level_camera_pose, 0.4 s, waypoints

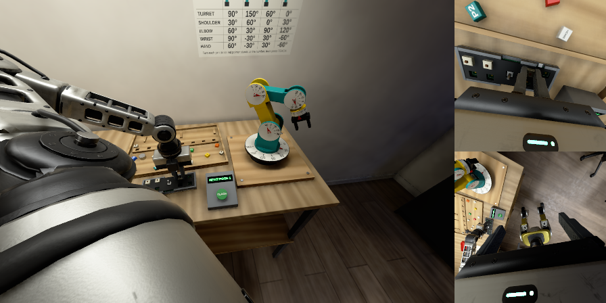R 284 -54 144, 0 100 0, 71 0 -71, 110. L -176 449 349, 0 100 0, 98 0 20, 14. Base. Head 45 43. Camera 482, 0 68 73, 100 0 0
R571487286500600500571500429110 L456612337500600500598500520014 B500500500 E500500

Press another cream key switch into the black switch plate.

L456612337500600500598500519024
